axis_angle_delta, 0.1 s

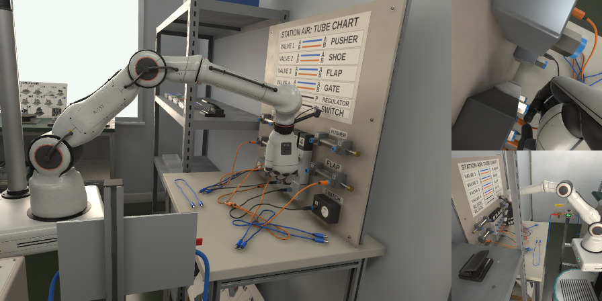R 763 -136 983, 32 72 -62, -16 -61 -78, 0, tips 23 55 155, 26 79 158, 9 64 89, -14 61 80, -31 59 72. Base. Camera 73 -988 1311, 46 85 -24, 88 -46 8

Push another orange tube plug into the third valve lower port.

position: -0.1 0.0 0.0; rotation: -0.71 -0.25 0.66 0.1; gripper: 0.0; thumb: 0.1 0.5 -0.3; index: 0.1 -0.6 -0.3; middle: 0.0 0.0 0.0; ring: 0.0 0.0 0.1; little: 0.1 0.0 0.0
base: 0.0 0.0 0.0
